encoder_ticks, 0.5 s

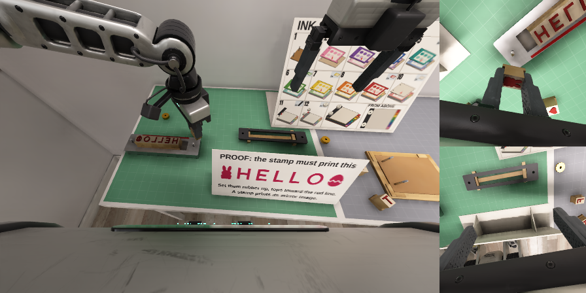R joints 90 51 -61 119 -74 115 -108, 349 -202 245, 0 0 -100, 0 -100 0, 110. L joints 103 28 -108 116 -84 75 29, 361 70 89, 0 0 -100, 83 56 0, 25. Torso joints 420. Base. Head 0 59. Camera 108 0 417, 52 0 -86, 0 -100 0
3077,2626,1356,3405,1203,3360,821,110,3223,2369,824,3362,1092,2898,2377,25,420,0,0,2048,2049,2719

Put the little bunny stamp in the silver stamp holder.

3077,2625,1356,3405,1203,3360,821,110,3218,2398,830,3386,1081,2912,2146,21,420,0,0,2048,2049,2718
